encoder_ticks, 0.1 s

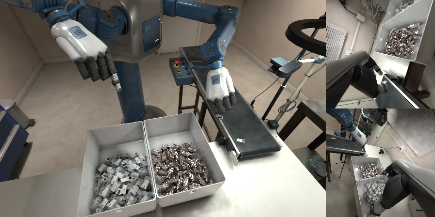R joints 56 138 -45 133 119 -50 5, 372 -568 410, 0 0 -100, 100 0 0, 97, tips 21 -16 175, 22 143 178, 9 62 105, -14 57 94, -31 56 85. L joints 88 4 -90 87 55 -57 12, 749 -273 199, 41 12 -90, -30 95 -1, 21, tips 21 -36 177, 21 -94 178, 9 -61 106, -15 -57 94, -30 -55 85. Torso joints 455. Camera 826 -852 745, -40 59 -70, 83 55 -2
2680,3621,1539,3559,3399,1478,2105,97,21,-16,175,22,143,178,9,62,105,-14,57,94,-31,56,85,3050,2093,1019,3040,2679,1401,2186,21,21,-36,177,21,-94,178,9,-61,106,-15,-57,94,-30,-55,85,455

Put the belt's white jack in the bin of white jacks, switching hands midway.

2681,3621,1538,3558,3400,1478,2104,97,21,-15,175,22,148,176,8,61,106,-14,57,94,-30,56,86,3028,2079,1008,2949,2725,1478,2049,16,21,-39,176,21,-92,178,9,-61,106,-15,-57,94,-30,-55,85,455
